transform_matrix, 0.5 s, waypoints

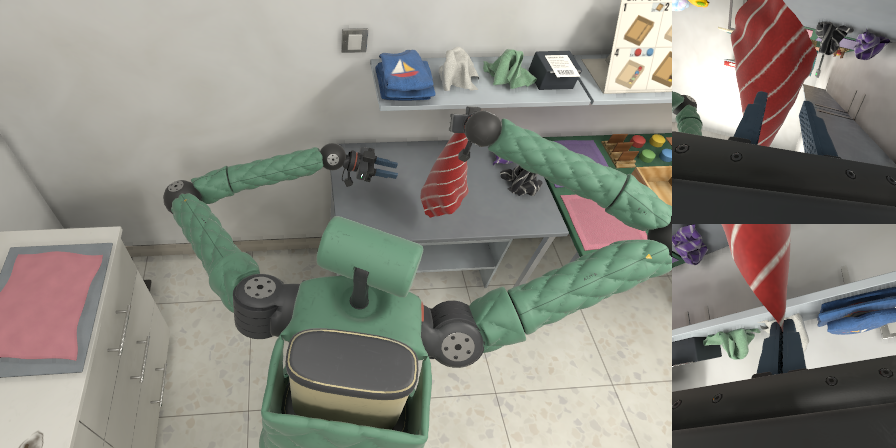R 664 -234 1182, 82 9 -57, -11 99 0, 2. L 669 -62 939, 7 -98 -20, 100 7 0, 37. Base. Camera -488 7 2120, 61 6 -79, 14 -99 3
right matrix: -0.567 -0.108 0.817 0.664 -0.063 0.994 0.087 -0.234 -0.821 -0.002 -0.570 1.182; gripper: 0.002
left matrix: -0.018 0.998 0.067 0.669 0.195 0.069 -0.978 -0.062 -0.981 -0.005 -0.196 0.939; gripper: 0.037
base: 0.000 0.000 0.000

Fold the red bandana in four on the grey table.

right matrix: -0.541 -0.321 0.778 0.658 -0.184 0.947 0.262 -0.231 -0.821 -0.002 -0.571 1.176; gripper: 0.000
left matrix: 0.000 1.000 0.009 0.677 0.189 0.008 -0.982 -0.063 -0.982 0.002 -0.189 0.937; gripper: 0.035
base: 0.000 0.000 0.001
